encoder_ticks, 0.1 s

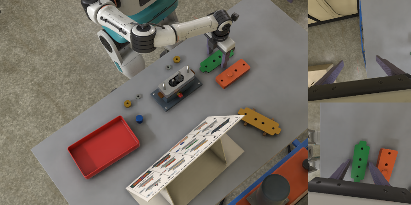R joints 109 3 -107 83 -68 77 -13, 442 41 931, 0 0 -100, 100 -4 0, 74. L joints -35 134 26 72 129 -86 4, 493 453 1059, 0 0 -100, 0 -100 0, 128. Torso joints 329. Base. Camera 1082 -727 2562, -36 24 -90, 65 76 -6
3289,2080,826,2988,1269,2926,1900,74,1649,3576,2341,2865,3513,1070,2091,128,329,0,0,2048

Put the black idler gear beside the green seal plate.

3299,2081,835,2988,1277,2937,1900,74,1650,3576,2341,2866,3513,1070,2092,128,329,0,0,2048
